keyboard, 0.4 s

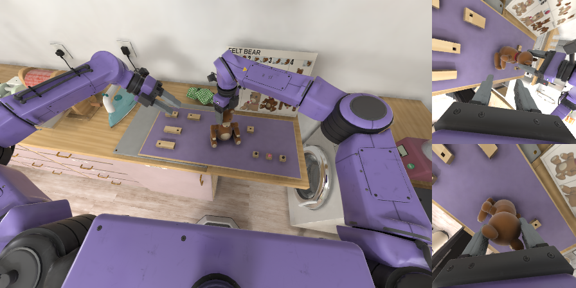R 38 464 428, 1 100 0, 65 -1 76, 65. L -160 398 410, 71 70 -2, 70 -71 -7, 46. Base. Head 6 58. Camera 616, 0 85 53, 100 0 0

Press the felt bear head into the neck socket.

R> f7 x10
